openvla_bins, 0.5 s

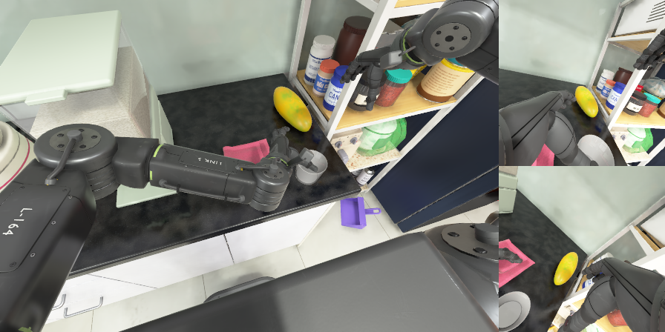R 240 -166 468, 0 56 83, -28 -79 54, 81, tips 13 -10 103, 18 89 104, 3 90 105, -11 90 102, -24 88 86. L 132 -45 531, 77 0 64, 42 76 -50, 81, tips 12 28 92, 18 -106 93, 3 -108 93, -11 -108 91, -25 -103 73. Camera 576, 0 -56 -83

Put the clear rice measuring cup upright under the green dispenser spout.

128 128 128 128 128 128 255 128 128 128 128 128 128 128 128 128 128 128 128 128 128 128 148 135 152 139 146 111 255 128 130 127 128 126 127 128 128 129 128 128 128 128 128 128
